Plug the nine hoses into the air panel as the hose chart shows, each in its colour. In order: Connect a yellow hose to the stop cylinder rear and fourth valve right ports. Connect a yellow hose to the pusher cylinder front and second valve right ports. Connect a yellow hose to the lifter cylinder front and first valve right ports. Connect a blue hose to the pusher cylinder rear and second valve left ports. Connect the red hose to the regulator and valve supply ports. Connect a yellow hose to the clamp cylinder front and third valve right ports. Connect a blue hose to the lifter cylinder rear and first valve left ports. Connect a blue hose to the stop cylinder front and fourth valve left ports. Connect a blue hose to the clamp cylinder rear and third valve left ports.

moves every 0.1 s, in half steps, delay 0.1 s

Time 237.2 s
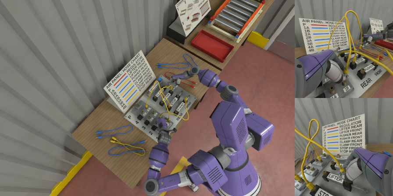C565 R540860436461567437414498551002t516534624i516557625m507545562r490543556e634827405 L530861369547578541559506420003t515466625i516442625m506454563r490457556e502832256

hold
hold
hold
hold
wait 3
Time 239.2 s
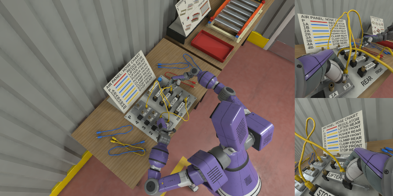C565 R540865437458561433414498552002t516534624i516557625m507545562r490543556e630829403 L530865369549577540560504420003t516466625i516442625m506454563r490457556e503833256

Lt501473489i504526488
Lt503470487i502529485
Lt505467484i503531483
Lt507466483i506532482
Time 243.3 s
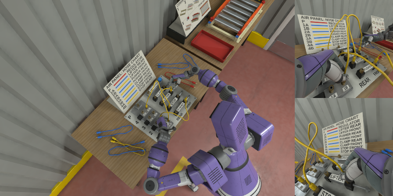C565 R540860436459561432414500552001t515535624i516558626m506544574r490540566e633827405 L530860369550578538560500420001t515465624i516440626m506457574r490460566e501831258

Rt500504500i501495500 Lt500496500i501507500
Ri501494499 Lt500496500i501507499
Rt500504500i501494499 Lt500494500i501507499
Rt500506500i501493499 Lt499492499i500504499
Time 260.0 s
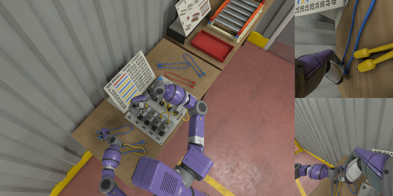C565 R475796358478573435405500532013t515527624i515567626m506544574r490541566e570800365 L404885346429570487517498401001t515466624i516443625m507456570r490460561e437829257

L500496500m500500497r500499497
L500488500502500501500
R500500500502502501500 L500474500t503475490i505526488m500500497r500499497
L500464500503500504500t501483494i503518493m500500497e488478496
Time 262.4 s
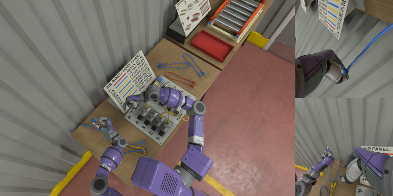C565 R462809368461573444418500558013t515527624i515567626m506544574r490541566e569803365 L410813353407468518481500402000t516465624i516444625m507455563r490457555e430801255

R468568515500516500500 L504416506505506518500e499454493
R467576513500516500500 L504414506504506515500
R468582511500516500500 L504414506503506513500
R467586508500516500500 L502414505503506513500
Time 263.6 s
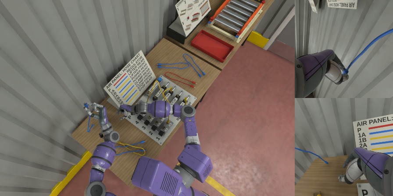C565 R442855376446573458439500579013t515527624i515567626m506544574r490541566e558819364 L412762357422443525469500405000t516465623i516444625m507455563r490457555e431777249

R495512502 L500488500
L500496500500502500500
hold
hold
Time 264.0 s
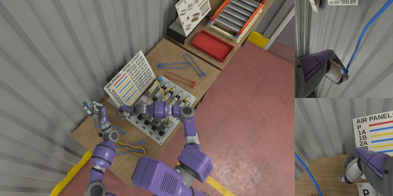C565 R441858376445573459440500580013t515527624i515567626m506544574r490541566e557820364 L412760357423442526468500405001t516465623i516444625m507455563r490457555e431775249

hold
hold
hold
hold
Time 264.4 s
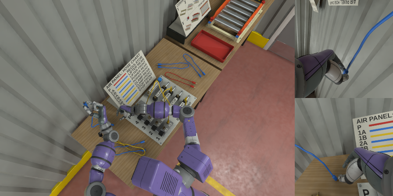C565 R441858376445573459440500580013t515527624i515567626m506544574r490541566e557820364 L412760357423442526468500405001t516465623i516443625m507455563r490457555e431775249

hold
hold
hold
hold
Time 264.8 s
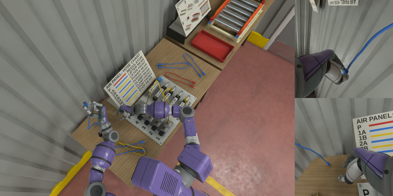C565 R441858376445573459440500580013t515527624i515567626m506544574r490541566e557820364 L412760357423442526468500405000t516465623i516444625m507455563r490457555e431775249

hold
hold
Lt501488496i503515494
hold
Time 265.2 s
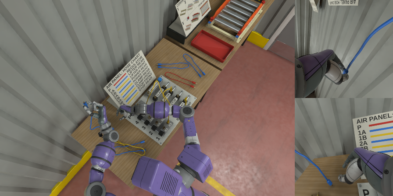C565 R441858376445573459440500580013t515527624i515567626m506544574r490541566e557820364 L412760357423442526468500405000t516465623i516444625m507455563r490457555e431775249

hold
hold
hold
hold
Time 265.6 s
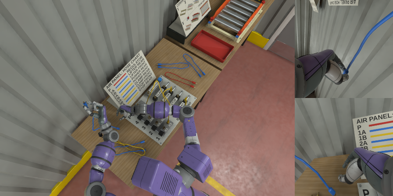C565 R441858376445573459440500580013t515527624i515567626m506544574r490541566e557820364 L412760357423442526468500405001t516466623i517443625m507455563r490457555e431775249

hold
hold
hold
hold
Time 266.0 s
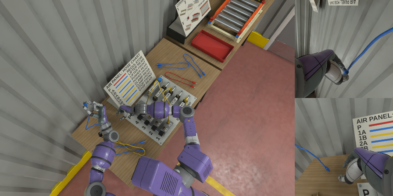C565 R441858376445573459440500580013t515527624i515567626m506544574r490541566e557820364 L412760357423442526468500405002t516467624i517443625m507455563r490457555e431775249

hold
hold
hold
hold
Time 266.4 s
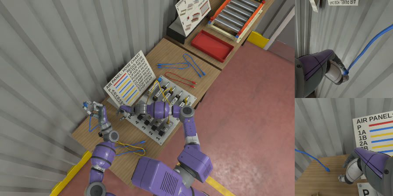C565 R441858376445573459440500580013t515527624i515567626m506544574r490541566e557820364 L412760357423442526468500405003t516467624i517443625m507455563r490457555e431775249

hold
hold
hold
hold
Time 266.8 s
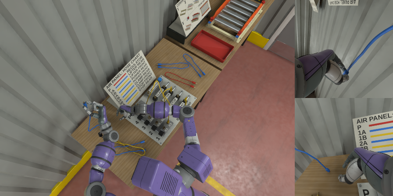C565 R441858376445573459440500580013t515527624i515567626m506544574r490541566e557820364 L412760357423442526468500405003t516467624i517443625m507455563r490457555e431775249

Lt502484495i501515494
hold
hold
hold
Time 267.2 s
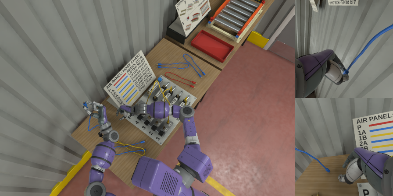C565 R441858376445573459440500580013t515527624i515567626m506544574r490541566e557820364 L412760357423442526468500405002t516466624i516443625m507455563r490457555e431775249

hold
hold
hold
hold
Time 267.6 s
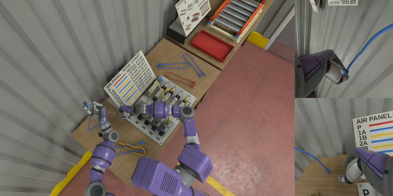C565 R441858376445573459440500580013t515527624i515567626m506544574r490541566e557820364 L412760357423442526468500405001t516465623i516444625m507455563r490457555e431775249

hold
hold
Lt501487496
hold
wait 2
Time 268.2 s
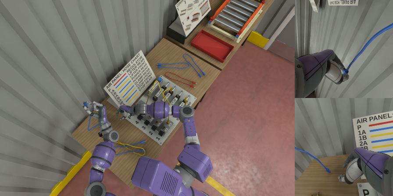C565 R441858376445573459440500580013t515527624i515567626m506544574r490541566e557820364 L412760357423442526468500405001t517465624i516444625m507455563r490457555e431775249

hold
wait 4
Lt500487496
hold
hold
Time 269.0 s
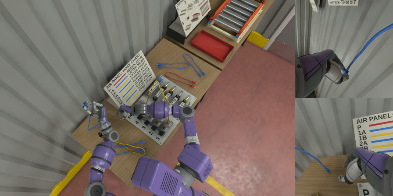C565 R441858376445573459440500580013t515527624i515567626m506544574r490541566e557820364 L412760357423442526468500405001t517465624i516444625m507455563r490457555e431775249

hold
hold
hold
hold
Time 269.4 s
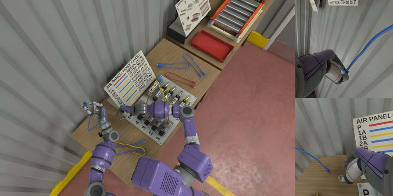C565 R441858376445573459440500580013t515527624i515567626m506544574r490541566e557820364 L412760357423442526468500405001t516466624i516444625m507455563r490457555e431775249

hold
hold
hold
hold
hold
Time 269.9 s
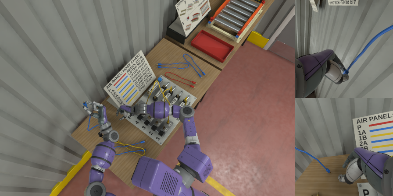C565 R441858376445573459440500580013t515527624i515567626m506544574r490541566e557820364 L412760357423442526468500405002t516467624i516443625m507455563r490457555e431775249

hold
hold
hold
hold
hold
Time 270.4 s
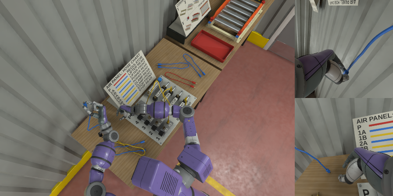C565 R441858376445573459440500580013t515527624i515567626m506544574r490541566e557820364 L412760357423442526468500405003t516467624i516443625m507455563r490457555e431775249

hold
hold
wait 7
Lt500485495i503515494
hold
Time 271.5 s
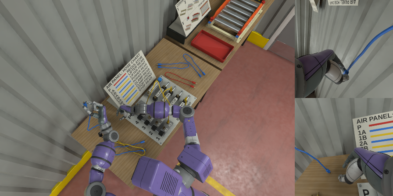C565 R441858376445573459440500580013t515527624i515567626m506544574r490541566e557820364 L412760357423442526468500405003t516467624i516443625m507455563r490457555e431775249

hold
hold
hold
hold
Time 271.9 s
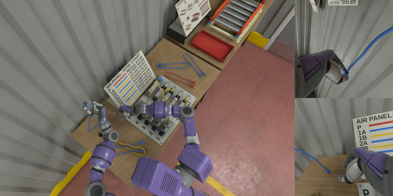C565 R441858376445573459440500580013t515527624i515567626m506544574r490541566e557820364 L412760357423442526468500405003t514467624i517443625m507455563r490457555e431775249

hold
hold
hold
hold
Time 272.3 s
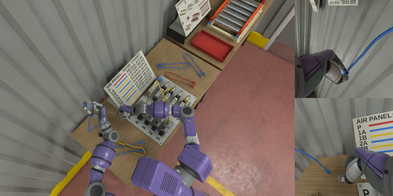C565 R441858376445573459440500580013t515527624i515567626m506544574r490541566e557820364 L412760357423442526468500405003t514467624i517443625m507455563r490457555e431775249

Lt503485495
hold
hold
hold
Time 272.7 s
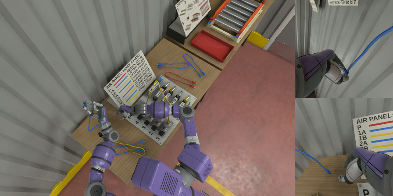C565 R441858376445573459440500580013t515527624i515567626m506544574r490541566e557820364 L412760357423442526468500405003t515467624i517443625m507455563r490457555e431775249

hold
hold
hold
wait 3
R492506498503502499500t500498500i500501500
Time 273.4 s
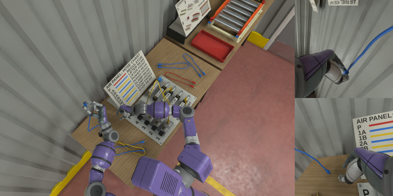C565 R441858376445573459440500580013t515527624i515567626m506544574r490541566e557820364 L412760357423442526468500405003t516467624i517443625m507455563r490457555e431775249

R482514496506502501500t500497500i500502500
R467528490509500500500
R457536488512500499500
R445544484516500499500i500501500
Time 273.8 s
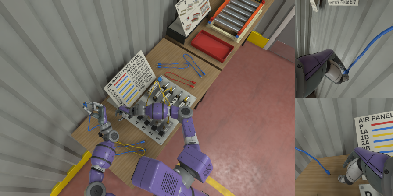C565 R438861375445574462441497580017t515524624i515569626m506544574r490541566e553822363 L412760357423442526468500405003t516467624i517443625m507455563r490457555e431775249

R441548484518500500500
R442546482516500499500
R446542482513502500500
R453534481511502501500
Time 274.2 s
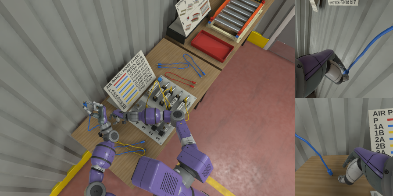C565 R426870372446579471440488579017t515524624i515570626m506544574r490541566e541829360 L412760357423442526468500405003t516467624i517443625m507455563r490457555e431775249

R460528482e459516480
R466522483504500500500e463508484
R470516483
R475516483
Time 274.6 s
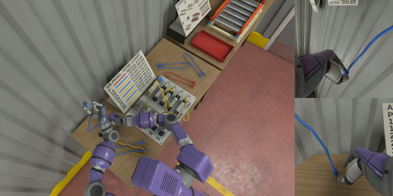C565 R417877369446580475440484579017t515524624i515570626m506544574r490541566e532833355 L412760357423442526468500405003t516467624i517443625m507455563r490457555e431775249

R478512487
R485508490
R490506493
hold
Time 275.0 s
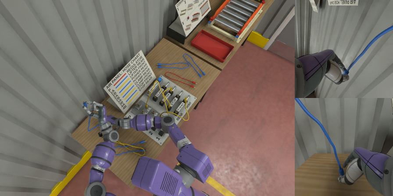C565 R412879366446580475440484579017t515524624i515570626m506544574r490541566e528835352 L412760357423442526468500405003t516467624i517443625m507455563r490457555e431775249

hold
hold
hold
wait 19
Lt502484495
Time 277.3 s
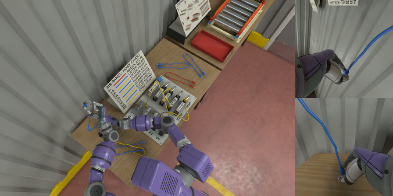C565 R412880365446580476441484579017t515524624i515570626m506544574r490541566e527835352 L412760357423442526468500405003t516467624i517443625m507455563r490457555e431775249

hold
hold
hold
hold
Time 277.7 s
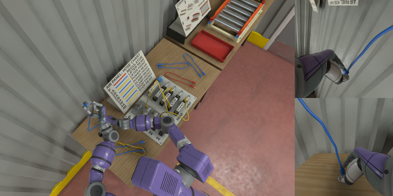C565 R412880365446580476441484579017t515524624i515570626m506544574r490541566e527835352 L412760357423442526468500405003t517467624i517443625m507455563r490457555e431775249

hold
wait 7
Ri500499500
R500500500502500505500t500505500i500494500
R500500500504498511500
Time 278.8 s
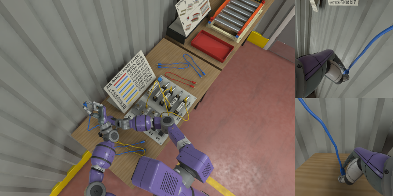C565 R412880365446580476441484579017t515524624i515569626m506544574r490541566e527835352 L412760357423442526468500405003t517467624i517443625m507455563r490457555e431775249

Ri500494500
R500500500500500504500t500504500i500494500
Rt500504500i500494500
Ri501494500
